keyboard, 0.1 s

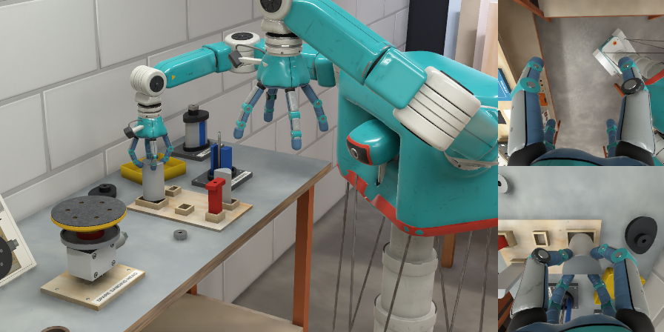R -241 679 1781, 0 100 0, -29 0 96, 36, tips 0 -25 122, 27 0 122, 0 24 121, -24 0 121. L 57 383 1165, 0 100 0, -28 0 96, 126, tips 0 73 123, 73 0 123, 0 -73 123, -73 0 123. Base. Camera 801, 0 36 93, 100 -1 0

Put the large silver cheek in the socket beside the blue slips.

R> r24 x15 ring -1 -1 0
